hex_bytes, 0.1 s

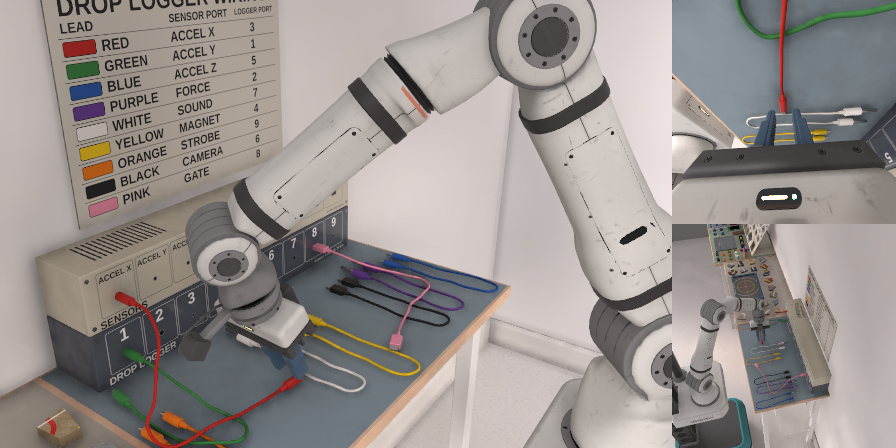R -60 483 686, 26 91 33, -78 0 62, 23. Camera 1340, 0 39 92, 100 0 0

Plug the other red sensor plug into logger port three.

8257FB83B8087F27F0CA4
